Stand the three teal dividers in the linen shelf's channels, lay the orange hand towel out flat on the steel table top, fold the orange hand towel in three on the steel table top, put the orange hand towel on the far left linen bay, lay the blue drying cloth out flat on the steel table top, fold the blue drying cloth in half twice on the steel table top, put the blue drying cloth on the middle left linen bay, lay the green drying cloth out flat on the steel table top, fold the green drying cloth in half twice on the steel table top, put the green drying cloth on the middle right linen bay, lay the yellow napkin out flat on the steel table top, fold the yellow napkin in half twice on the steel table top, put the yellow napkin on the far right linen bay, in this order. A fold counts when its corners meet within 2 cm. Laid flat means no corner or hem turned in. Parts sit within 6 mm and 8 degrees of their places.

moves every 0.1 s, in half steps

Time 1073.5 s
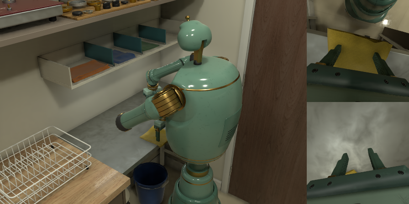C529 R494742686494599509585500553052e565671703 L511763625500600500439500421084e462702572

L501482498500500500493
L499480496
L497478497500500500492
L495478495
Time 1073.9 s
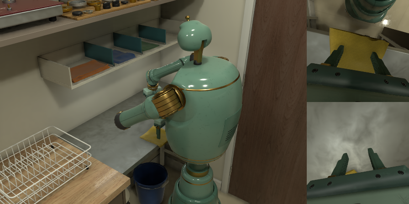C529 R494742686494599509585500553052e565671703 L511758625500600501439501421072e460700573

L494482493
L496488491
L496492493
hold
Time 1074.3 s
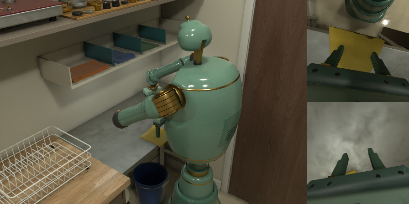C529 R494742686494599509585500553052e565671703 L510756623500600501439501421072e458698572

L500498500498500500503
hold
L500498500500500500495
hold
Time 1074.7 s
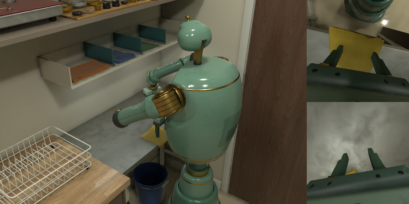C529 R495742686494599509585500553052e565671703 L510755623500600500439500421074e458697572

hold
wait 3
L500500498
hold
hold
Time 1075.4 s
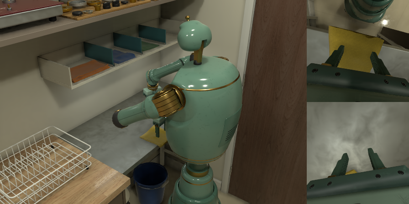C529 R494742686494599509585500553052e565671703 L509755623500600500439500421070e458697572

hold
B497500500
B487500500
R501498498 B474499500
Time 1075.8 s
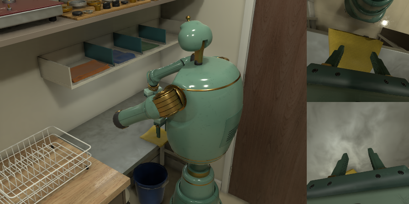C529 R497743684495600508585500553052e566671701 L512756621501600500439500421070e460697571

B461499500
B451498500
B443498500
B440498500
